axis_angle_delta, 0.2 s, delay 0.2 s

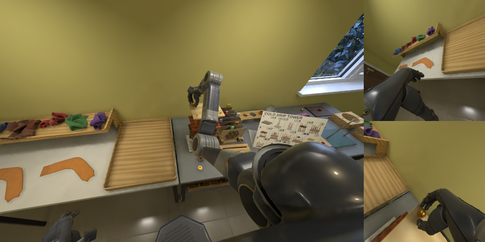R 627 -370 389, 0 -1 -100, 100 6 0, 31, tips 14 24 124, 24 70 126, 6 70 125, -10 41 64, -22 40 57. L 298 296 254, 12 4 -99, -95 -28 -13, 96, tips 15 12 123, 21 -106 124, 4 -106 125, -13 -107 122, -28 -104 102. Base. Head -26 46. Camera 106 -36 862, 63 -30 -72, -44 -90 0

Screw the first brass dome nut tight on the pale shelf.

right position: 0.1 0.0 0.0; rotation: 0.01 0.00 1.00 45.1; gripper: 3.1; thumb: 0.0 0.0 0.0; index: 0.0 0.0 0.0; ring: 0.0 0.0 0.1; little: 0.1 0.0 0.2
left position: 0.0 0.0 0.0
